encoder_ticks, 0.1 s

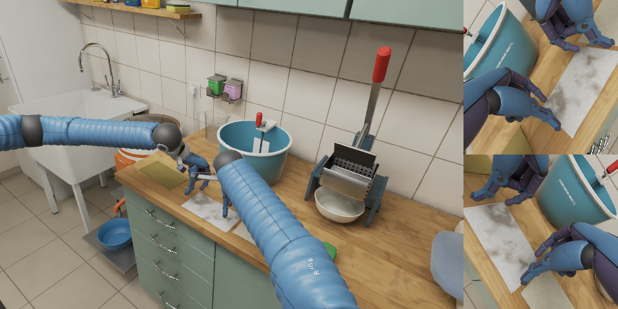R joints 81 52 -90 105 61 -58 42, 746 -228 59, -7 -3 -100, 94 33 -8, 24, tips 16 12 144, 15 68 142, 6 36 80, -9 31 70. L joints 70 21 -76 95 46 -77 51, 750 -82 61, -7 3 -100, -93 35 7, 25, tips 16 -12 144, 15 -68 142, 6 -36 80, -9 -31 70. Torso joints 433. Camera 179 -591 669, 72 46 -52, 57 -82 6
2970,2635,1023,3247,2740,1384,2524,24,16,12,144,15,68,142,6,36,80,-9,31,70,2847,2288,1184,3135,2573,1175,2633,25,16,-12,144,15,-68,142,6,-36,80,-9,-31,70,433

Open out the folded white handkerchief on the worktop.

2970,2635,1023,3246,2741,1384,2524,24,15,13,145,15,70,142,6,35,80,-9,32,70,2847,2288,1184,3134,2573,1175,2633,23,15,-13,144,15,-69,142,6,-34,80,-9,-31,70,433
